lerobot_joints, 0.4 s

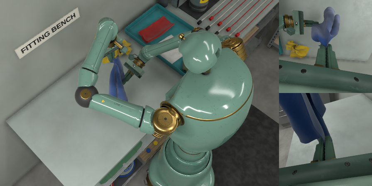R joints 59 25 -81 86 121 -34 -55, 489 76 947, 3 91 -42, 100 -4 0, 2. L joints 105 30 -76 96 152 -137 -68, 495 131 1213, 0 0 -100, 13 99 0, 3. Torso joints 398. Base. Camera -156 644 2330, 33 -36 -87, -73 -68 1
{"right_j1.pos": 58.6, "right_j2.pos": 24.8, "right_j3.pos": -81.4, "right_j4.pos": 85.6, "right_j5.pos": 121.2, "right_j6.pos": -33.9, "right_j7.pos": -55.3, "right_grip.pos": 2, "left_j1.pos": 105.4, "left_j2.pos": 30.5, "left_j3.pos": -76.2, "left_j4.pos": 96.3, "left_j5.pos": 151.9, "left_j6.pos": -136.6, "left_j7.pos": -67.7, "left_grip.pos": 3, "t1.pos": 397.9, "forward.pos": 0.0, "left.pos": 0.0, "turn_left.pos": 0.0}

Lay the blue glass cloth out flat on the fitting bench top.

{"right_j1.pos": 61.3, "right_j2.pos": 27.7, "right_j3.pos": -83.5, "right_j4.pos": 89.3, "right_j5.pos": 118.6, "right_j6.pos": -33.2, "right_j7.pos": -50.8, "right_grip.pos": 4, "left_j1.pos": 104.9, "left_j2.pos": 31.0, "left_j3.pos": -77.1, "left_j4.pos": 97.5, "left_j5.pos": 150.2, "left_j6.pos": -134.9, "left_j7.pos": -64.5, "left_grip.pos": 4, "t1.pos": 397.9, "forward.pos": -0.1, "left.pos": 0.1, "turn_left.pos": 0.0}
